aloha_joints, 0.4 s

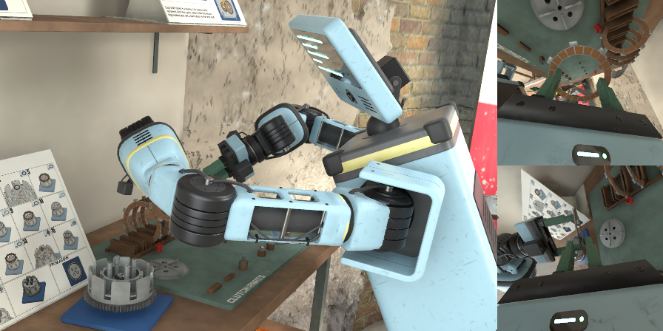R joints 124 22 -85 121 -132 65 -48, 490 75 211, 63 55 -54, -6 -66 -74, 21. L joints 121 44 -84 92 -55 71 95, 533 121 179, -7 -66 -75, 78 -50 38, 66. Torso joints 407. Base. Camera -59 1377 602, 31 -92 -24, -94 -34 9
[2.117, 0.772, -1.465, 1.599, -0.958, 1.244, 1.656, 0.60, 2.171, 0.380, -1.491, 2.106, -2.298, 1.142, -0.844, 0.19, 0.407, 0.000, 0.000, 0.000]

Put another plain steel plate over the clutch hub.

[2.143, 0.791, -1.485, 1.607, -0.990, 1.276, 1.688, 0.65, 2.234, 0.452, -1.515, 2.146, -2.186, 1.205, -0.967, 0.19, 0.407, 0.000, 0.000, 0.000]
